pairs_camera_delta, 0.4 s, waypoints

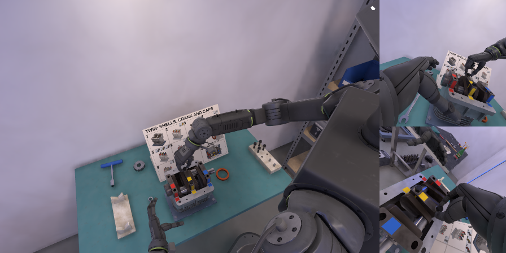R -21 177 874, 4 69 72, -85 41 -34, 8, tips 12 25 105, 13 55 105, 6 38 58, -8 34 52, -18 33 48. L -75 308 751, 52 -33 79, 79 54 -30, 81, tips 12 25 95, 18 -104 95, 3 -104 96, -10 -104 93, -24 -101 75. Base. Camera 976, -4 -70 -72

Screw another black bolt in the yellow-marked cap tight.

R: position x=+0 y=+0 z=+0 rotation rx=-0.4 ry=+0.4 rz=+0.2 grip=-8 thumb thumb_x=-10 thumb_y=+8 thumb_z=-1 index index_x=+9 index_y=-7 index_z=-1 middle middle_x=+0 middle_y=+0 middle_z=+0 ring ring_x=+0 ring_y=+0 ring_z=-1 little little_x=+0 little_y=+0 little_z=+0 | L: position x=+0 y=+0 z=+1 thumb thumb_x=+1 thumb_y=+1 thumb_z=-1 index index_x=+0 index_y=-1 index_z=-1 middle middle_x=+0 middle_y=-1 middle_z=+0 little little_x=+0 little_y=+0 little_z=+1 | base forward=-1 left=+0 turn_left=+0.0
